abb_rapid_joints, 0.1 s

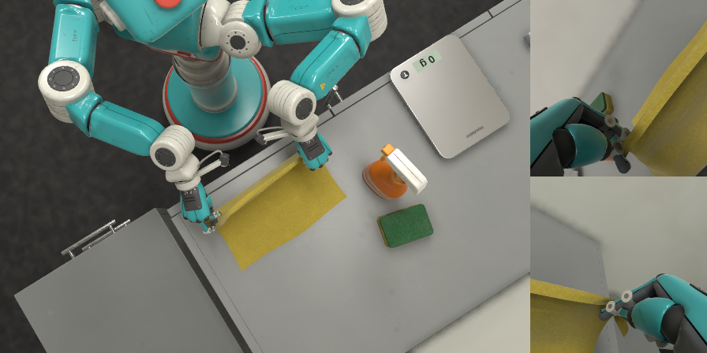R joints 121 -7 -93 75 -116 56 -94, 407 182 105, 17 40 -90, 93 24 28, 0, tips 9 41 78, 15 28 81, 4 47 82, -7 28 37, -14 28 33. L joints 48 118 -14 130 86 -85 74, 271 327 106, 3 4 -100, -70 -71 -5, 0, tips 11 -47 69, 13 -24 78, 1 -13 72, -7 -29 37, -14 -27 34. Torso joints 216. Camera 387 272 1008, -8 -2 -100, -22 97 0
T_ROB_R: MoveAbsJ [120.9,-6.7,-92.7,74.9,-116.1,56.2,-93.8], vmax, fine, tool0;
T_ROB_R: g_MoveTo 0.0;
T_ROB_R: Set_thumb [8.9,41.4,78.3];
T_ROB_R: Set_index [15.1,27.6,80.9];
T_ROB_R: Set_middle [3.6,47.3,82.0];
T_ROB_R: Set_ring [-6.7,28.4,37.0];
T_ROB_R: Set_little [-14.0,27.5,33.4];
T_ROB_L: MoveAbsJ [47.7,117.7,-13.9,129.8,85.6,-84.6,74.0], vmax, fine, tool0;
T_ROB_L: g_MoveTo 0.0;
T_ROB_L: Set_thumb [11.4,-47.5,69.0];
T_ROB_L: Set_index [12.8,-23.5,78.5];
T_ROB_L: Set_middle [0.8,-13.2,71.7];
T_ROB_L: Set_ring [-6.5,-28.6,37.2];
T_ROB_L: Set_little [-14.5,-27.4,33.9];
Set_torso [216.4];

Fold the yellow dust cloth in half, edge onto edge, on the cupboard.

T_ROB_R: MoveAbsJ [111.2,-10.6,-93.3,67.4,-127.2,47.4,-97.5], vmax, fine, tool0;
T_ROB_R: Set_thumb [12.8,52.4,71.7];
T_ROB_R: Set_index [10.9,21.3,77.6];
T_ROB_R: Set_middle [3.6,41.6,80.4];
T_ROB_R: Set_ring [-7.2,27.9,36.7];
T_ROB_R: Set_little [-13.5,26.8,34.1];
T_ROB_L: MoveAbsJ [47.0,114.8,-24.2,129.2,74.6,-78.3,76.8], vmax, fine, tool0;
T_ROB_L: Set_thumb [13.2,-51.3,66.1];
T_ROB_L: Set_index [6.4,-13.4,70.2];
T_ROB_L: Set_middle [0.6,-12.5,71.1];
T_ROB_L: Set_ring [-6.6,-27.9,36.9];
T_ROB_L: Set_little [-14.3,-27.5,34.0];
Set_torso [217.4];
